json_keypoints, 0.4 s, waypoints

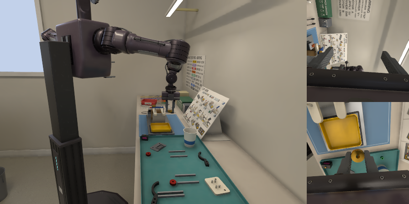R 427 -302 1019, 0 0 -100, 68 -73 0, 28. L 429 304 1241, 71 -71 0, 0 0 100, 110. Base. Camera -413 -919 1349, 72 65 -26, 67 -74 2
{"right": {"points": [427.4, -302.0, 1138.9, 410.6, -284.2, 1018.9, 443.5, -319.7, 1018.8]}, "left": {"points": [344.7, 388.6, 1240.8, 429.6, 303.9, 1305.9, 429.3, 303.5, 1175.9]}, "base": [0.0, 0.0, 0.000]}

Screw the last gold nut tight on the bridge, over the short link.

{"right": {"points": [488.6, -230.2, 1153.2, 469.1, -222.7, 1033.2, 508.3, -238.0, 1033.3]}, "left": {"points": [344.7, 389.4, 1240.4, 429.5, 304.7, 1305.6, 429.3, 304.2, 1175.6]}, "base": [0.0, 0.1, 0.000]}
